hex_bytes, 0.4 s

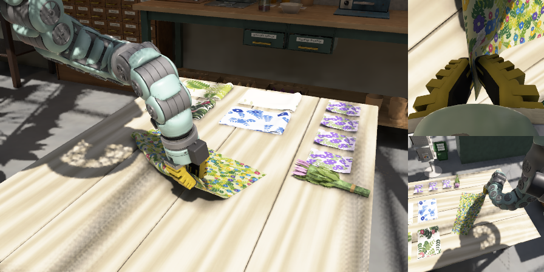R -16 434 702, 22 95 21, 68 -31 67, 1. Camera 513, 1 44 90, 100 -2 0

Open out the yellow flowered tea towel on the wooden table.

7F86489807777FD80887F
